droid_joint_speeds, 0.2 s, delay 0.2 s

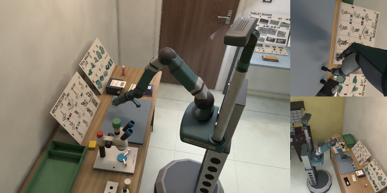R joints 1 41 118 -31 -61, 640 -32 93, 45 -53 -72, 73 68 -5, 18, tips 15 23 125, 15 70 125, 6 43 75. Torso joints 660. Base. Camera 42 1157 1321, 23 -71 -66, -94 -34 4

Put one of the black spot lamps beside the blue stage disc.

[0.04, 0.28, -0.07, -0.45, -0.21, 0.95, 0.003, 0.025, -0.006, 0.003, -0.024, -0.005, 0.000, -0.001, -0.010, 0.000, 0.000, 0.000, 0.00]
